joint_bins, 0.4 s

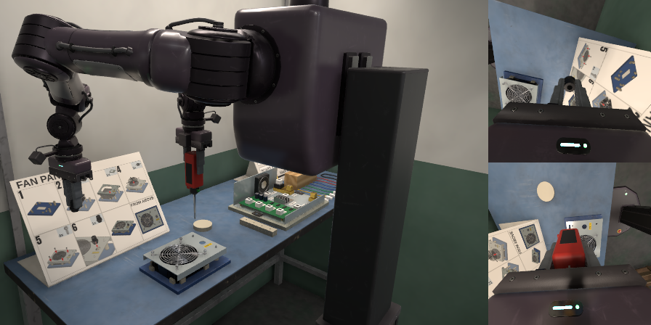R joints 101 26 -111 98 -72 7 71, 475 -94 272, 0 0 -100, -100 0 0, 42. L joints 96 26 -121 66 -65 16 52, 593 224 225, 0 0 -100, 99 17 0, 18. Torso joints 897. Base. Camera -321 642 622, 61 -74 -29, -77 -64 3

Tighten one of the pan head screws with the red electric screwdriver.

128 128 128 128 128 128 128 75 128 128 128 128 128 128 128 21 128 122 163 128
